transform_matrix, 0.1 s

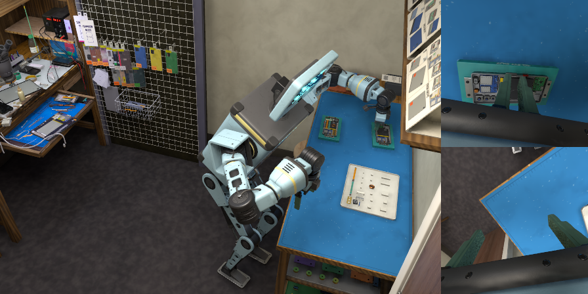R 389 -212 1057, 0 0 -100, 0 100 0, 110. L 387 597 920, -6 15 -99, -33 93 17, 13. Base. Camera 850 -1358 2329, -47 60 -65, 79 61 0
right matrix: -1.000 0.000 0.001 0.389 0.000 1.000 0.000 -0.212 -0.001 0.000 -1.000 1.057; gripper: 0.110
left matrix: -0.943 -0.327 -0.061 0.387 -0.333 0.930 0.154 0.597 0.006 0.166 -0.986 0.920; gripper: 0.013
base: 0.000 0.000 0.000

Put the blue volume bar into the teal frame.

left matrix: -0.979 -0.197 -0.049 0.397 -0.202 0.969 0.143 0.561 0.019 0.150 -0.988 0.920
